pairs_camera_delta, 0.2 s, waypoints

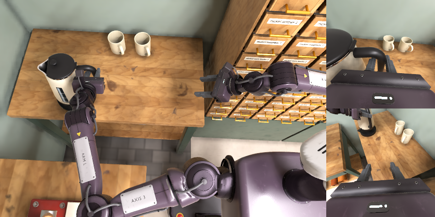R 142 -82 886, -73 -2 69, 35 -87 35, 56. L -283 -153 968, -2 -67 74, 100 3 6, 26. Camera 1048, 3 -37 -93

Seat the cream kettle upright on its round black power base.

R: position x=+1 y=+0 z=-1 rotation rx=+0.0 ry=-0.1 rz=+0.0 | L: position x=-1 y=+2 z=+4 rotation rx=-0.2 ry=-1.8 rz=+0.2 grip=-26
